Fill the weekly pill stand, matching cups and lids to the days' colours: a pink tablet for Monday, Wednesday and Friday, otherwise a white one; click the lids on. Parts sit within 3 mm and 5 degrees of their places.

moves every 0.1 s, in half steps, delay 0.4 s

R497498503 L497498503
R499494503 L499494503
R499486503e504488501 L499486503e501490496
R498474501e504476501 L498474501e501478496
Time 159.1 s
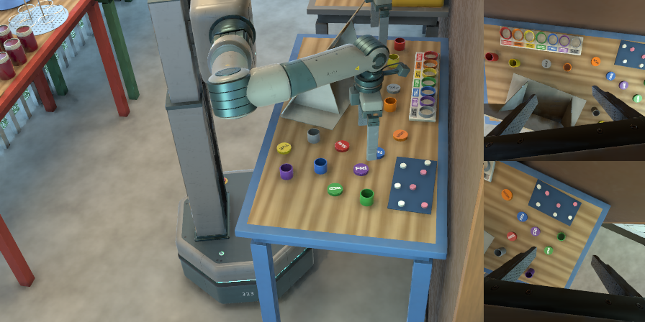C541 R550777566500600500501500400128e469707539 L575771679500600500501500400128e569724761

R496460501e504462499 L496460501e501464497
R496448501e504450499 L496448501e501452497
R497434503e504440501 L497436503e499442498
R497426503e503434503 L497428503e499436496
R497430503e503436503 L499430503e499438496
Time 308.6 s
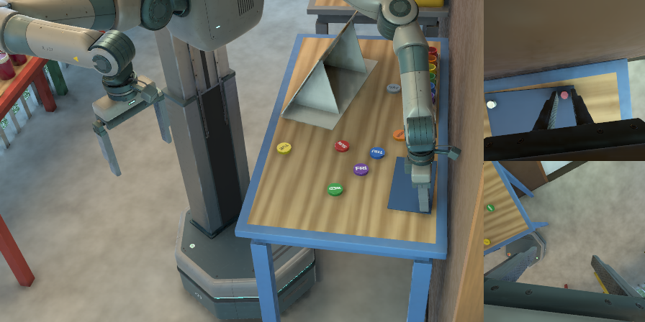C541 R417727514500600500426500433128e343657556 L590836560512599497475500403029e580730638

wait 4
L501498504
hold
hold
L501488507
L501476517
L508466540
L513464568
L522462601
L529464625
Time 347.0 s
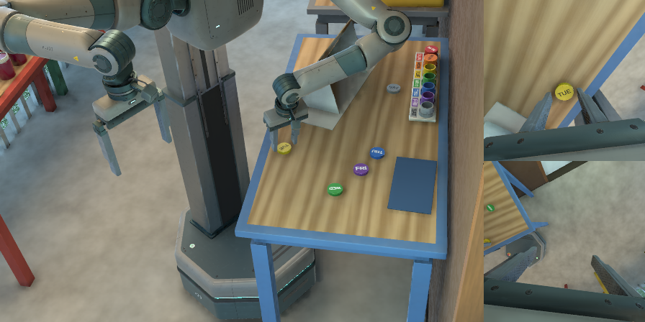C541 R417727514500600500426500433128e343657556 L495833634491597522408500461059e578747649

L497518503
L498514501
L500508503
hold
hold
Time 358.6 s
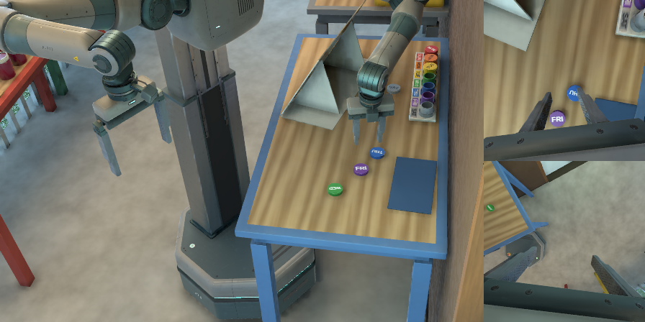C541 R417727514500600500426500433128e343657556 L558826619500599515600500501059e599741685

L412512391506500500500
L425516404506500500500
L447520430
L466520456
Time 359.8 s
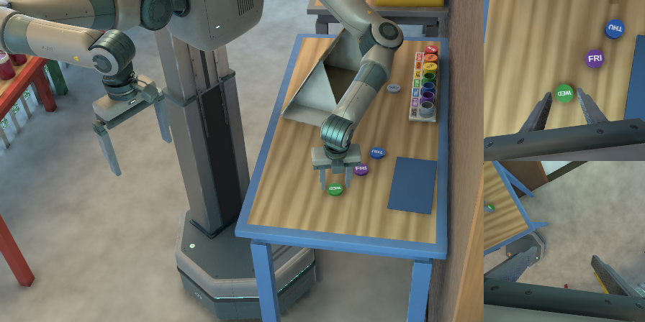C541 R417727514500600500426500433128e343657556 L530832583500597524600500500059e570749641

hold
hold
L501498504
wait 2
L498506504
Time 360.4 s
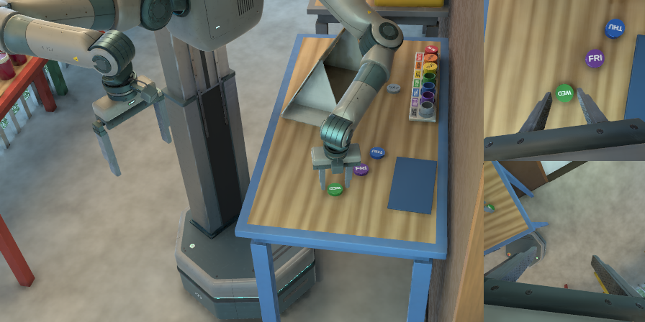C541 R417727514500600500426500433128e343657556 L530832583500597523600500500059e570749641

L497514503
L495520504
L497522505
L498516504
L501510502
L501504502
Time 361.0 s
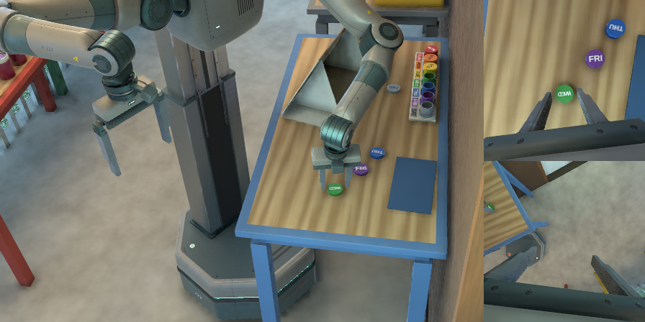C541 R417727514500600500426500433128e343657556 L530833583500597524600500500059e570749641

hold
hold
L501500502500500500476
hold
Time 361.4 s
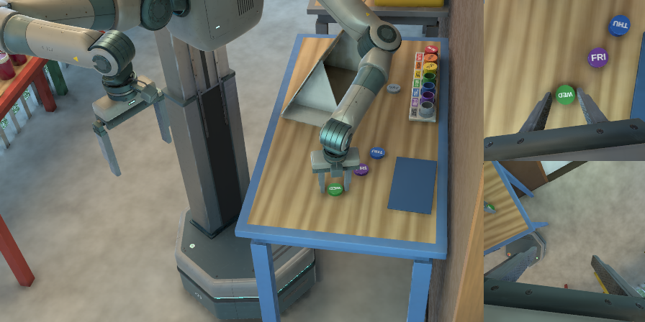C541 R417727514500600500426500433128e343657556 L529836584500597524600500500059e569751641

hold
hold
hold
hold
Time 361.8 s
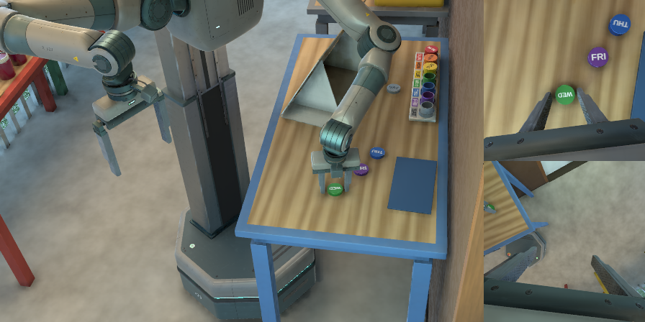C541 R417727514500600500426500433128e343657556 L529837584500597524600500500048e568751641

L505488506
L510476512500502500500
L526466531500504500500
L544464552500508500500
L564464579500512500500
L579468601500514500500
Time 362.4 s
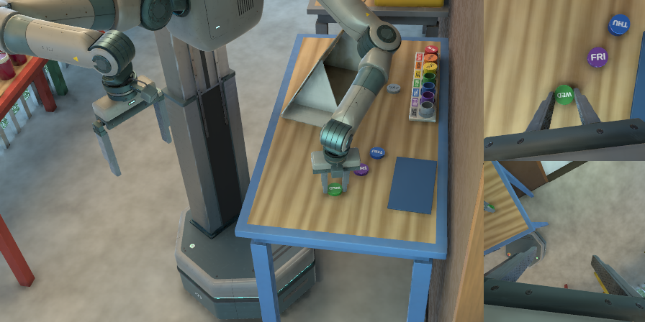C541 R417727514500600500426500433128e343657556 L530837584500597524600500500045e568751641

L589472613501516502500
L592476616501516502500
L595480619503516500500
L596482621503516500500
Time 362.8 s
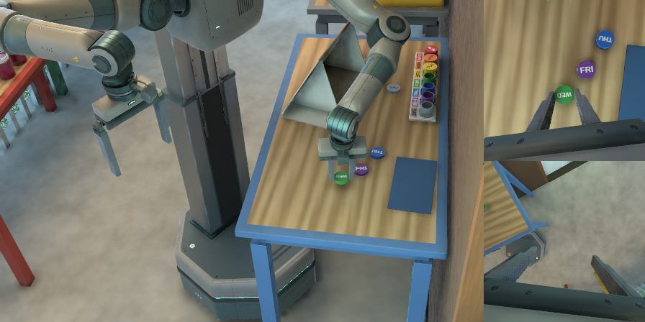C541 R417727514500600500426500433128e343657556 L537831592501597523600500496045e576748647

L596484621502518499500
L596486621500520500500
L596488621500522500500
L596488621501526502500
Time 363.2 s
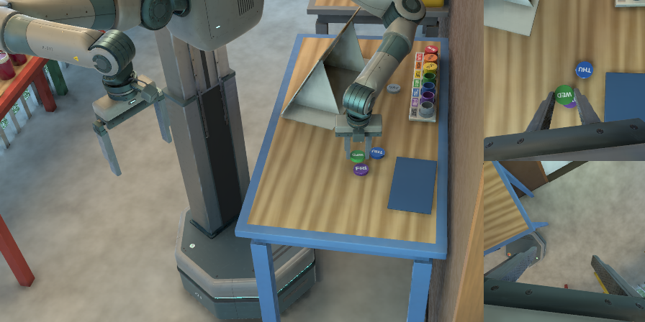C541 R418727514500600500426500433128e343657556 L552827610503597523599500487045e590744664

L589486616503532500500
L583484608502538499500e532448609
L580482608500540500500
L584482610500540500500
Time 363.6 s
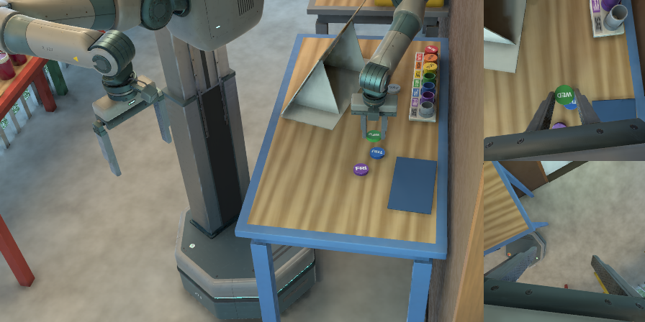C541 R417727514500600500426500433128e343657556 L567825629506597522597500476045e600738684

L588480614501536502500
L591480614502534499500
L594484615502530499500
L596488615502528499500
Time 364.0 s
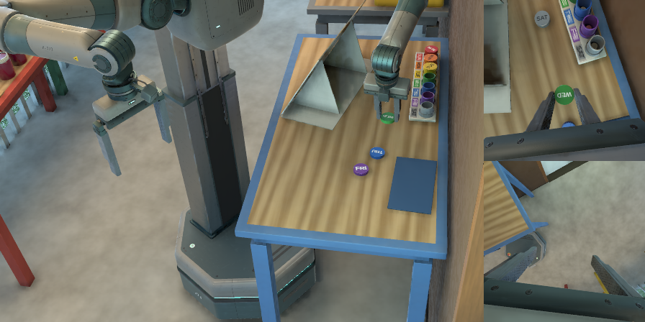C541 R417727514500600500426500433128e343657556 L580823646510597521590500456045e605730703

L598492616500526500500
L597494619500526500500
L596496621500526500500e473446611
L592498619499526498500
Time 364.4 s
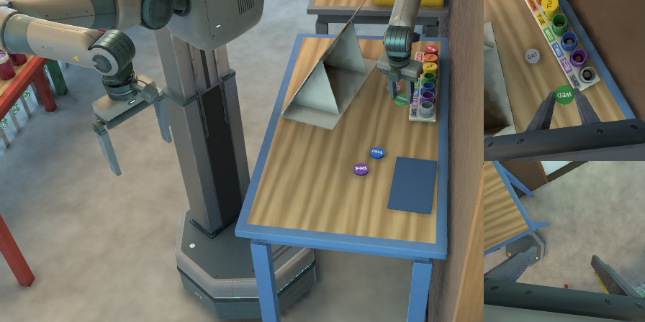C541 R418727514500600500426500433128e343657556 L595820664514597519580500440045e606722724

L586500608499524498500
L577504595499522498500
L558508572502516499500
L538512549502510499500
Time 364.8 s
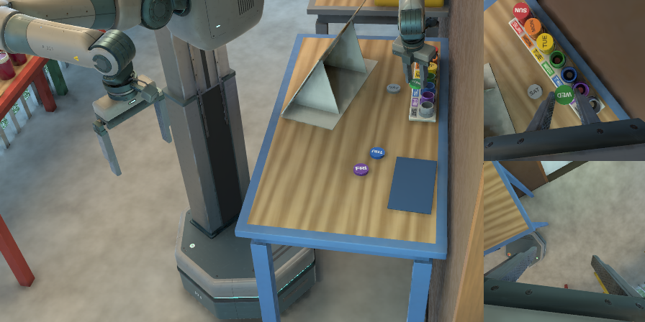C541 R418727514500600500426500433128e343657556 L610820683516597517571500429045e603714744

L519510526
hold
hold
hold
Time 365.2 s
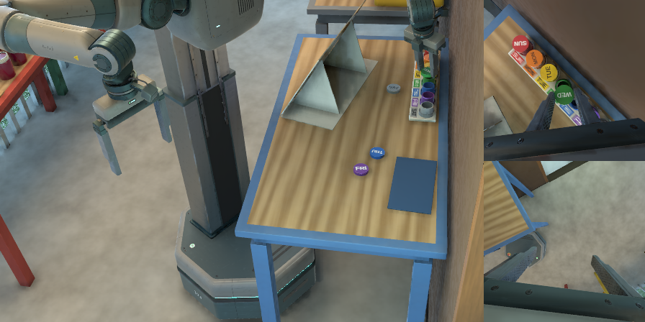C541 R418727514500600500426500433128e343657556 L621821696518597515563500422045e598708756

hold
hold
L498498501
hold
L497498500
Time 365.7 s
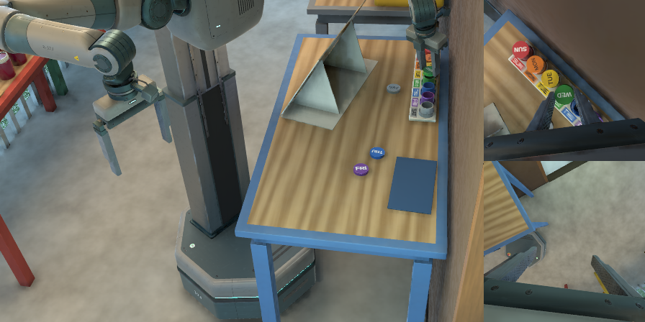C541 R418727514500600500426500433128e343657556 L623822699519597515561500421045e597708758

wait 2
L500504500498502501500
L500510500
L500516500
L500520500
L500522500
L500520500
L498518501
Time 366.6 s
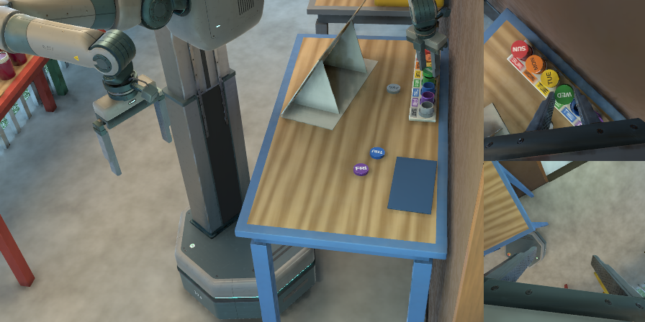C541 R418727514500600500426500433128e343657556 L623823699519597514561500421045e597708758

L498514501
L498512501
L497510500
L497506500
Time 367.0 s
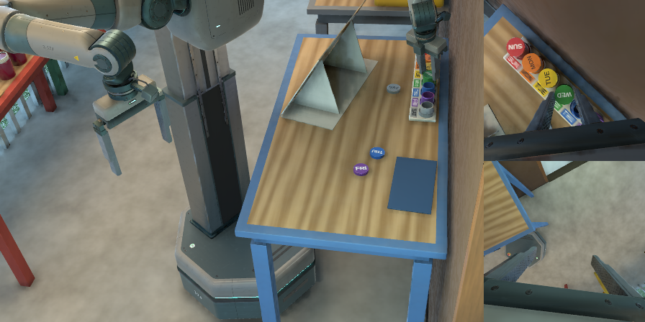C541 R418727514500600500426500433128e343657556 L624827699518597514561500421045e598710756

L497502500500500500514
L498500501
hold
hold
